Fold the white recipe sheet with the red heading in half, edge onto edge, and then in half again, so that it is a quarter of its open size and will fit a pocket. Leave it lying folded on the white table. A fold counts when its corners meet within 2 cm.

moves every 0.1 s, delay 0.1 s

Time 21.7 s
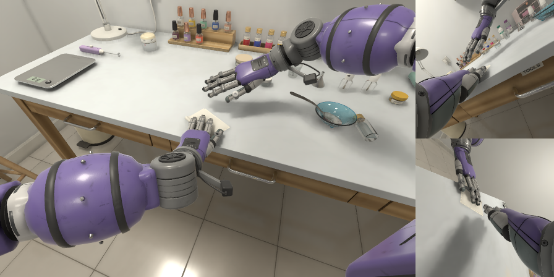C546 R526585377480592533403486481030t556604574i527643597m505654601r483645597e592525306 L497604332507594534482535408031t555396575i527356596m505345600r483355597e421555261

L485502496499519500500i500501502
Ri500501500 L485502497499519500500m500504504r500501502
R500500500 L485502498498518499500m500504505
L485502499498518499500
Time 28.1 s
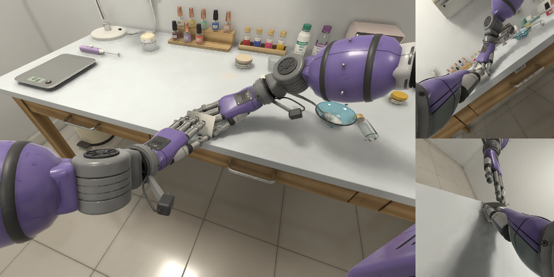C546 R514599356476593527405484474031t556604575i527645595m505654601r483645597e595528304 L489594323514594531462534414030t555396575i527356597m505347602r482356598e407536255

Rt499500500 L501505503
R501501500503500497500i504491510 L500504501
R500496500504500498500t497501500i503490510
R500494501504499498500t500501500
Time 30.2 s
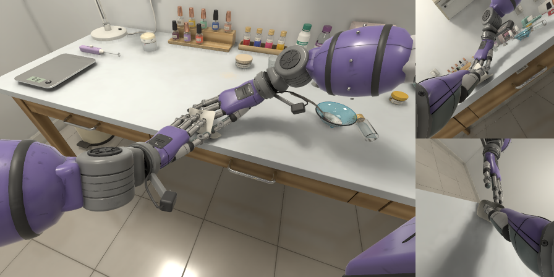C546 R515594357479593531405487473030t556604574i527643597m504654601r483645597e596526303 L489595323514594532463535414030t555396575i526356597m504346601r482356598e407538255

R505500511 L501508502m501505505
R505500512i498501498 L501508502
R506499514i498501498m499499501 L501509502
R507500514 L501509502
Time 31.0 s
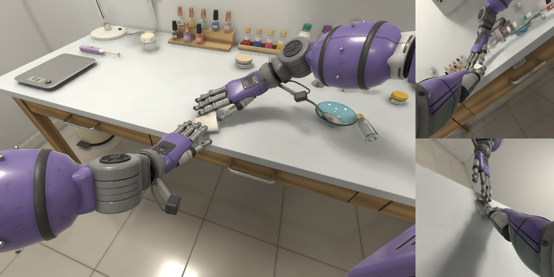C546 R520594368478592531405486473030t556604574i526645595m504654602r483645597e592528306 L490602325514594531462534414029t555396575i527357597m505348604r482355597e409543255

R503495507 L501508501m500499498e502503501
R501496504 L500507501i499500500m500500499e501501501
Li499500501
hold
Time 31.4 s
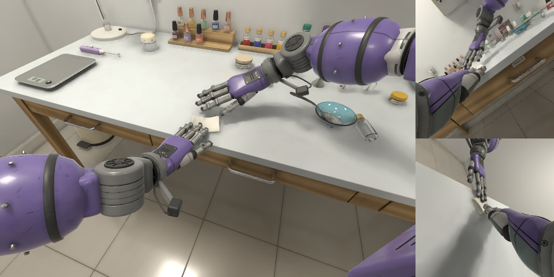C546 R521592371478592531405486473030t556604574i526644596m504654602r483645597e591528307 L490603326514593533462536414030t555396575i527356596m505346602r482355597e410544255

Lm500502500
hold
R496500502499495499500 Lm499502499
R489500503497488499500
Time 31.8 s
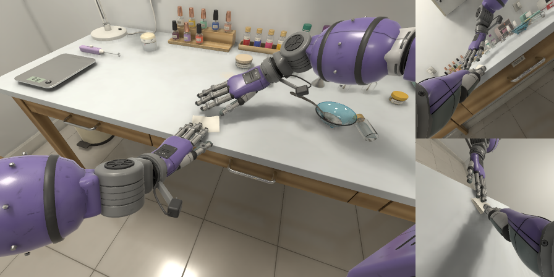C546 R520592371478593531405486472030t556604574i526644596m504654602r483645597e591528307 L490604326514594532462535414030t555396575i527356596m505346600r482355597e410545255

R484501504497484499500i500499500 Lm499504503
R483503503499483499500 Lm500503503
R484504502500483500500 Lm500503504
R485505502500483500500 Li500502502m500503504r500501501
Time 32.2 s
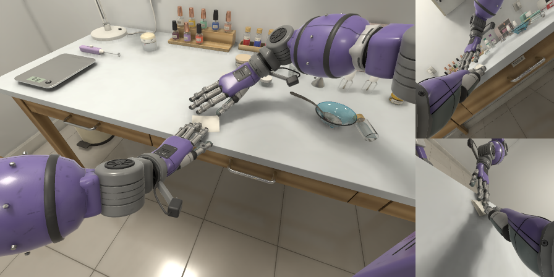C546 R513593372471593521416486448029t556604574i526643597m504654602r483645597e576531314 L490604326514594532462535414030t555396575i527356596m504347599r482355597e410544255

R490508502500488500500
R495510501 Lm500503506r500501501
R500513500500499499500i502500501 L500501499m500504506
R500513500 L500500499m500504506
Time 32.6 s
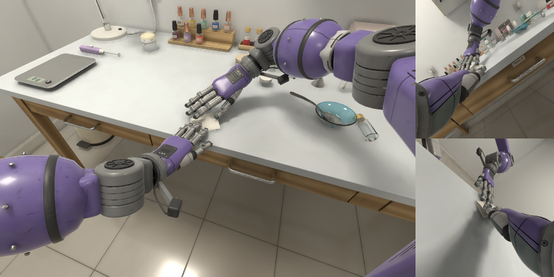C546 R510597372469593518422486439030t556604574i525643596m504654602r483645597e567535317 L490603325514593533463536414030t555396575i527357598m504346601r482355598e410545255

R500509500 L500495500m501503504
Ri502499502 L500488500i500499499m501503504
R500504500i503498503 L504487499499495500500
Ri503497504 L510492498499488500500m500499498
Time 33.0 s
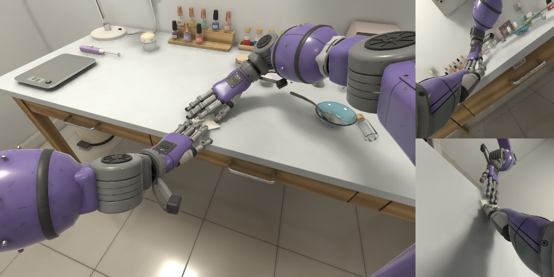C546 R510599372468593517422485439031t556604574i526647593m504654602r483645597e567536317 L490600325513594532465535413028t555396575i527357597m505349605r482356598e410542256

Ri503496505 L514497497499484500500m500497497r500499499e519509514
Ri503495505 L513500497500483501500e523510515
L513502497500483501500e525513515
Ri503494506 L513505499500483500500m500499498e527516514
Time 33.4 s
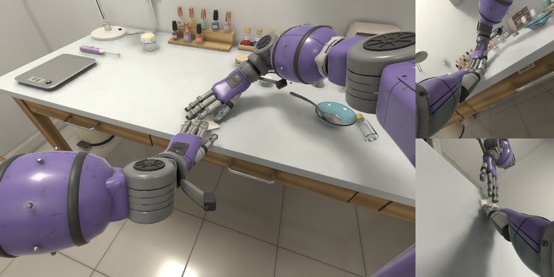C546 R510599372468593517422485439031t556604574i526646594m504654602r483645597e567536317 L496599324505594533488534407030t555396575i527357597m505346602r482355597e419547262

L509510500500488500500e521515509
Ri503494507 L504514500e511511503
Ri503493508 L501520500m500499498e505511499
L500526499m500499498e504514497
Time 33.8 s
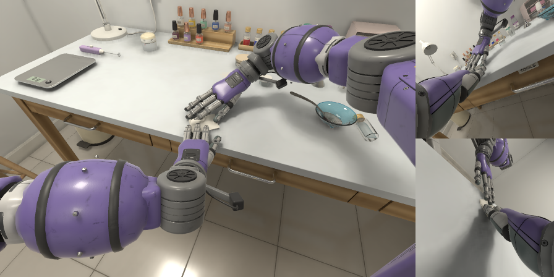C546 R510598372468593517422485439030t556604574i527645595m504654602r483645597e567536317 L498604324501594535498535406031t555396575i527355595m504344600r482354597e425553264

Ri503493508 L499524499m500500499e503511497
L499518500m500502503r501503503
L499507500494500501500i501506507m501504505
Ri503493508 L499494500i501507509m501505506r501504505
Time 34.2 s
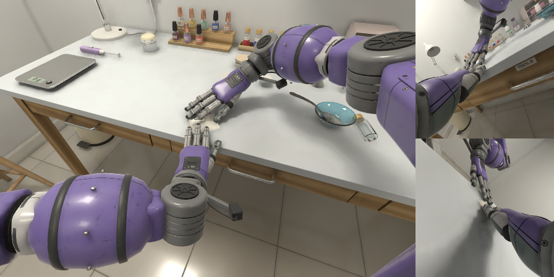C546 R510598372468593517422484439030t556604574i526645595m504654602r483645597e567536317 L498606324501592539499539408034t555395574i527352592m504342596r482352593e425555264

L499484500i500508509m500506506
Ri503492509 L500479499i500506507m500504503r500503505e498482505
Ri503491509 L513483499i500502502m500501500r500501501e509487509
L529492500i500498498m500498497e525498514
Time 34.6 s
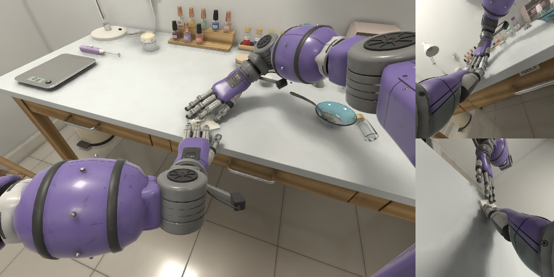C546 R510598372468593516422484439030t556604574i527644596m504654602r483645597e567536317 L500599324501594535498535406026t555396575i527360601m505350606r482356599e426550266

L528506501i500497496r500499498e525507510
L513517500i500497497e513510502
Ri503491509 L502524500e505514497
L500528500e503515496
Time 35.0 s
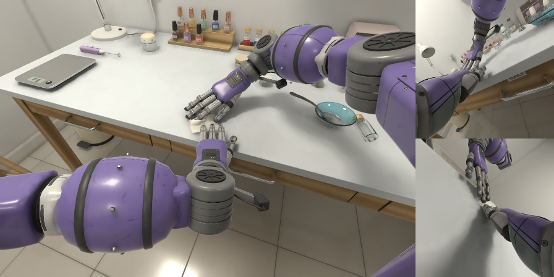C546 R510598372468593516422484439030t556604574i527644596m504654602r483645597e566536317 L507603324501594535498535406029t555396575i527357597m505348604r482355597e433553268

L500525500m500499498
L499519500m500503503r500504505
Li500504505m500503504r500505507
Li500505506m500504505r501507509
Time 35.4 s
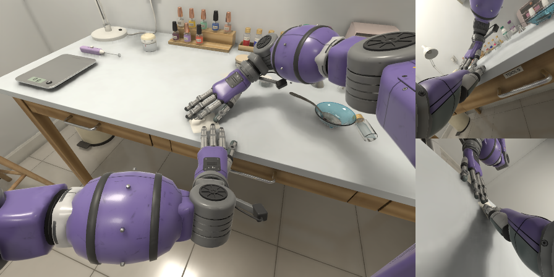C546 R510598372468593517422484439030t556604574i526643597m504654602r483645597e566536317 L508607324501591540499540409033t555395573i526353592m504341595r482350591e434557267

Lt501502502m501505505r501508510
R502502503 L498509500i501506507m501505506r501509511
R502497503 L498504500m501506506r501510512
R501492505 L498499499t500501502i501507507m500505505r501510512
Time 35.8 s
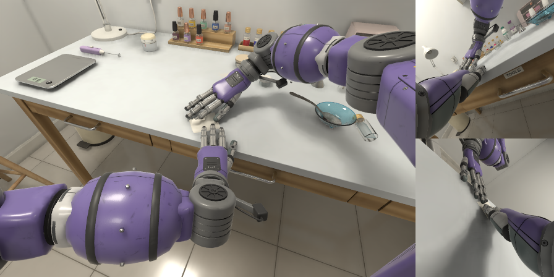C546 R510597372468593517422485439028t556604574i528641599m504654602r483645597e567536317 L508606324501592540499540408032t555396574i527355595m505343598r482352594e434556267

R501488507 L499495499t501501501i500506507m500504502r501510511
R502485511i500497503 L499489499t500499500m499501500r500509509e498487504
R502484513i498505496 L499482499m499501498
R502487514i497507493 L498479495i500499499m499500500
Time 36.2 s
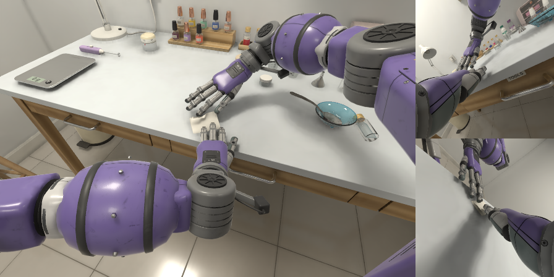C546 R511591376469593518422486439027t556604574i529638603m504654602r483645597e563534318 L507600323501594535498535406028t556396575i527361601m504346600r483362604e433552268

R501489514501500500500e472509502 L496479488i500497496m500500502r500496496
R501494510i499503497e476512501 L496483486i500496496r500493493
R502501503499501499500 L497491493
Lm500501501
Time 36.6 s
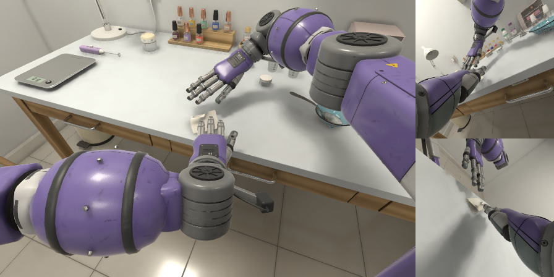C546 R511588379469593518422486439030t556604574i527644597m504654602r483645597e554537318 L506593319501594534498534406030t555396575i527356597m504346602r483356599e430549268

Ri500501499 Li500500499r500499499
Ri500501498 Li500501500
hold
R500500501500501500500 L500500499
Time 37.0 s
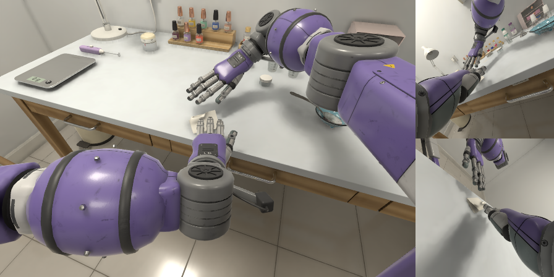C546 R511588379470594518422486439029t556604574i527643598m504654602r483645597e553537318 L506594319501594534498534406029t555396575i527357597m504347602r482355598e430549268

R497499501500507500500i500501498 L498498492
R494497501500514500500i500501498 L495495483
R493495498501518500500i500502497 L494494480e492497497
R491496496501518501500i500502497 L493496482e492496497
